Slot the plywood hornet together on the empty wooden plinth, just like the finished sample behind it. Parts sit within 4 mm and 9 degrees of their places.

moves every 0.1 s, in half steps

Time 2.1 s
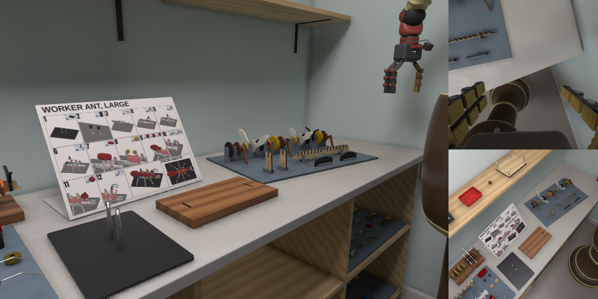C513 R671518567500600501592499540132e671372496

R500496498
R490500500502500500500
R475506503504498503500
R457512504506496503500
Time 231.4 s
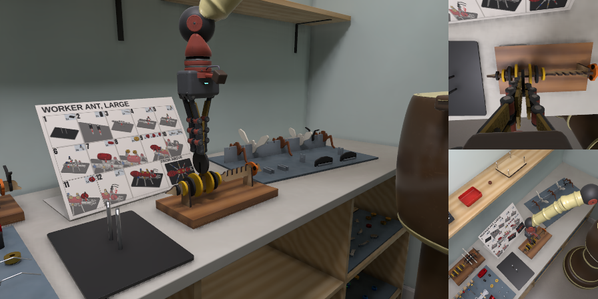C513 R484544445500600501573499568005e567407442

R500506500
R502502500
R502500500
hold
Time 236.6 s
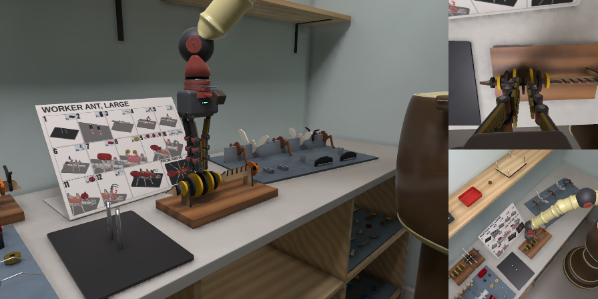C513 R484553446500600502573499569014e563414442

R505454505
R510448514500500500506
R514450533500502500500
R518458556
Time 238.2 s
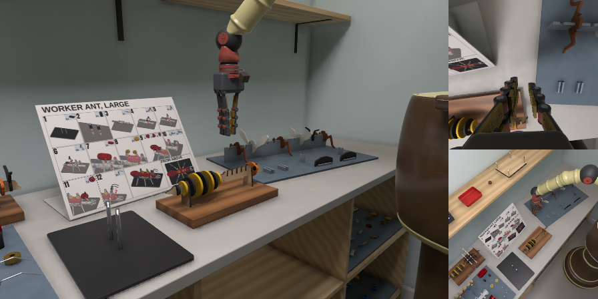C513 R504544515500600500580500560020e576407476

R528500603502506500500
R522504602502504500500
R520512601502506500500
R522514600502506500500
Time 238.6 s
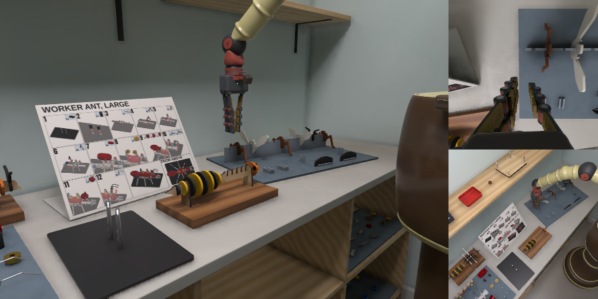C513 R508546536500600501582500557020e578412488

R522514600502506500500
R519514593502506500500
R516512568
R511510537502502500500
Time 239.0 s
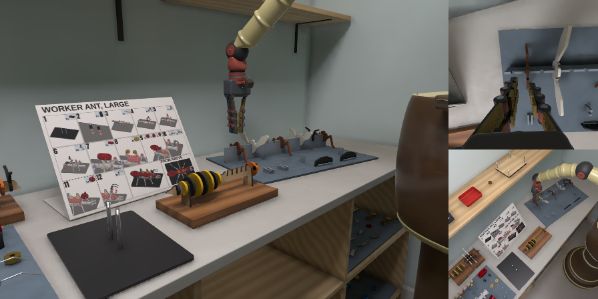C513 R511550554500600501584499554020e579420498

R507510518
R504514513
R502516513
R500516510
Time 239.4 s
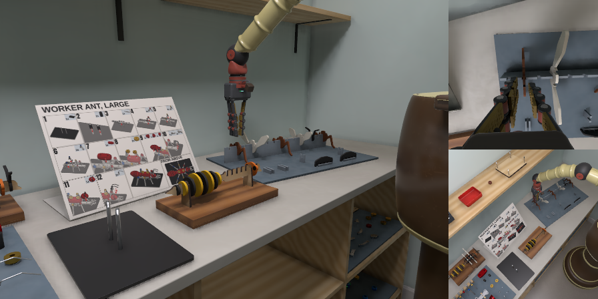C513 R511553557500600501584499554020e578423501

R503512507
R505510505
R504502503
R504502501
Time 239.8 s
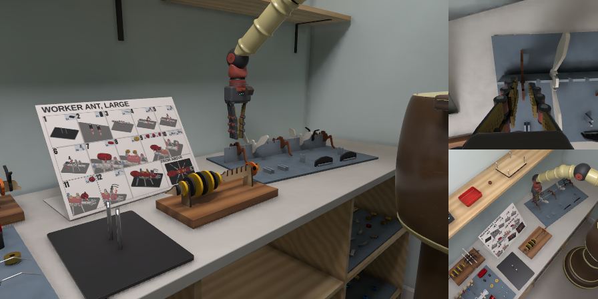C513 R511556558500600501584499554020e578425502

hold
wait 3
R502496498
R503500496
R503504496
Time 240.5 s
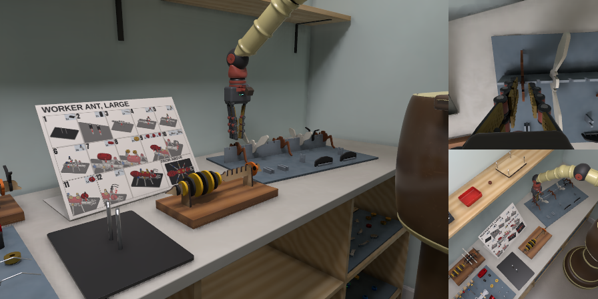C513 R511556558500600501584499554020e578426502

R503508496
R501508496
R503508496500502500500
R503506496
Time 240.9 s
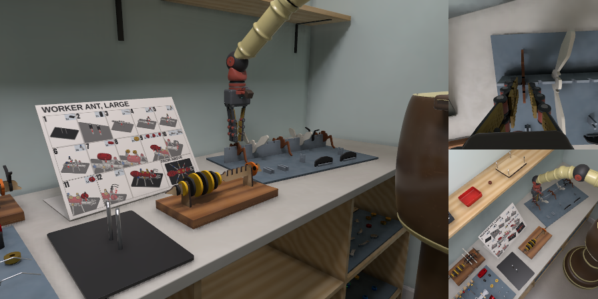C513 R511559557500600501584499554020e577428502

R504506499
R504506499
R504506499
R502504498
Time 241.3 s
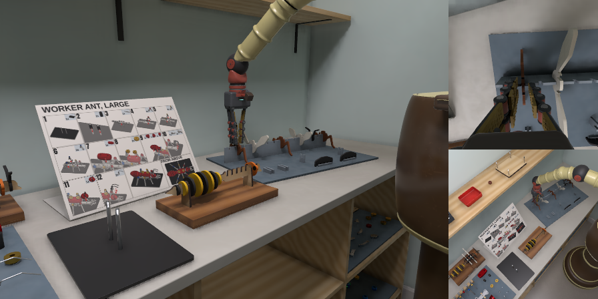C513 R511561557500600501585499553020e577429502

R502502498
R502500498
R502500498
hold
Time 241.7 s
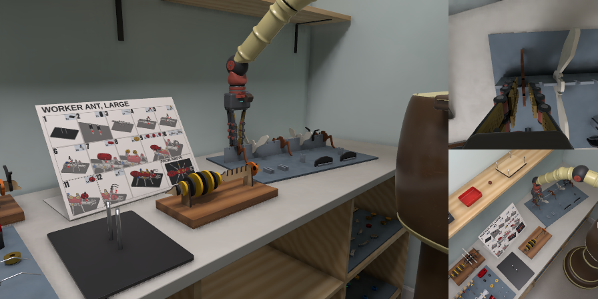C513 R511562557500600501585499553020e577430502

hold
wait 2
R504494499500500500480
hold
R502496500
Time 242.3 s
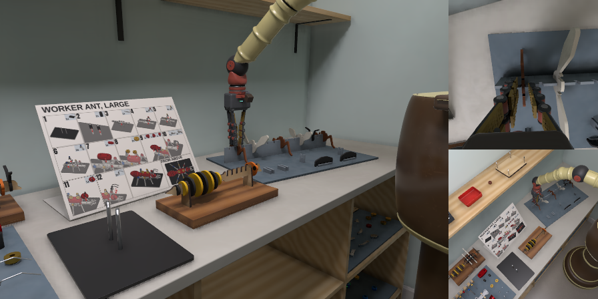C513 R511562557500600501585499553019e577430502

hold
hold
hold
hold
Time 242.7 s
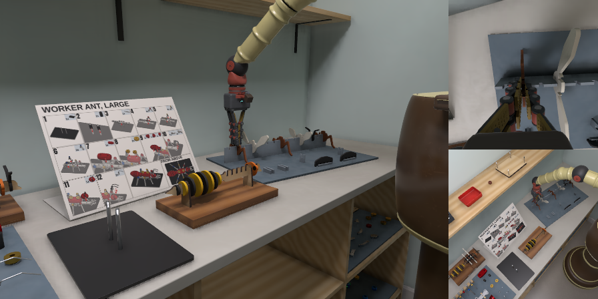C513 R511562557501600501585499553006e576430503

hold
hold
hold
R502492500
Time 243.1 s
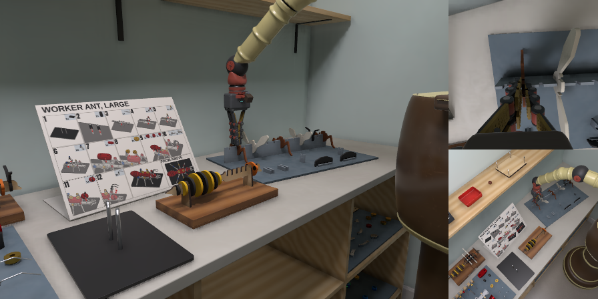C513 R511562557500600501585499553005e577430502

R502486500
R504480499
R504476499
R504474499
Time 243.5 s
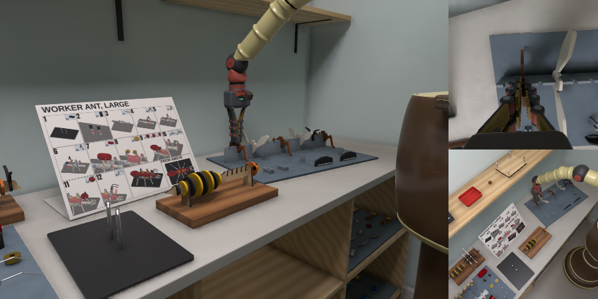C513 R511560558500600501585499553005e577428502

R503474496
R503472496
R502468498
R502454500
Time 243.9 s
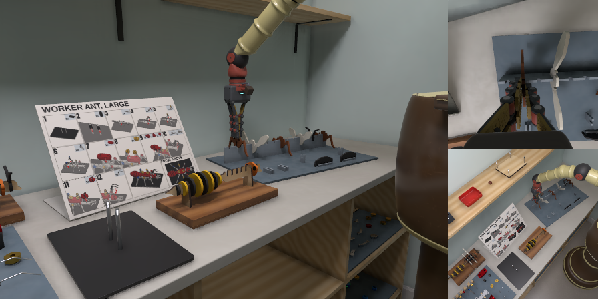C513 R511555557500600502585499553005e578424501

R502438500498500500500
R501432494
R501440482
R494454456
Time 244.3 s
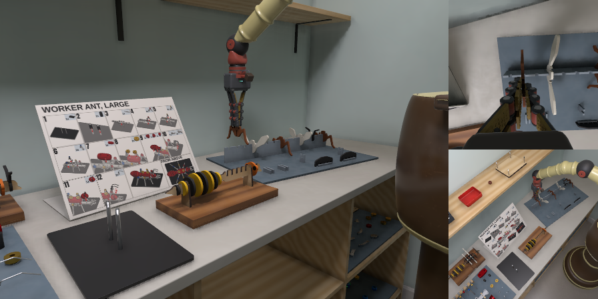C513 R511543556500600501585499553005e580417499

R489468431
R486484410
R487490404
R488496400
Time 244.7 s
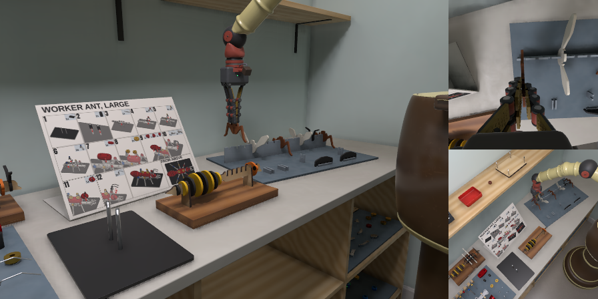C513 R508539540500600502585499553005e579409490

R490498400
R488496400498498500500
R489496398498496500500
R491496397500494502500
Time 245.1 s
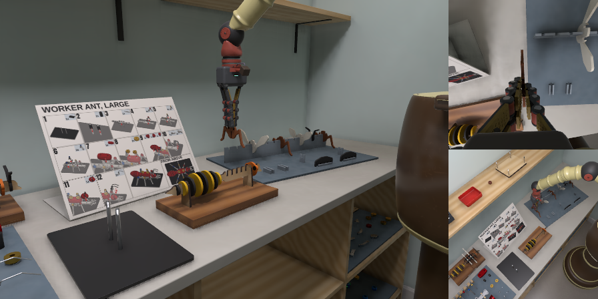C513 R505539519501600501584499554005e578405479

R495496395500494502500
R497494396498492500500
R497494396498492500500
R497498394498492500500
